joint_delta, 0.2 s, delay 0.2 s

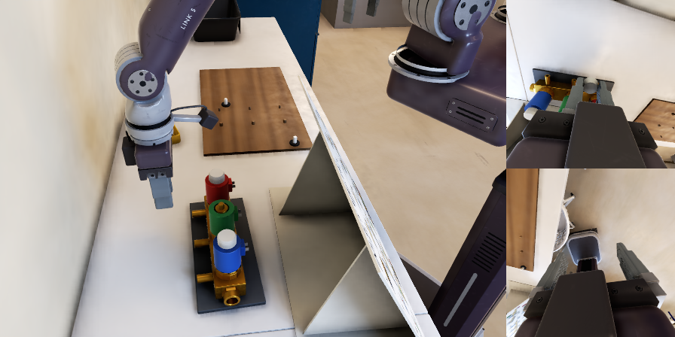R joints -6 28 13 102 0 36 6, 453 -145 217, 0 0 -100, 0 -100 0, 94. L joints 68 50 16 77 0 37 -7, 239 621 114, -1 -2 -100, 87 -49 0, 28. Torso joints 780. Base. Camera -235 828 571, 59 -51 -63, -64 -77 2

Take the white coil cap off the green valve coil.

R501500500501500500499500 L488644493385504469509490 B500500500
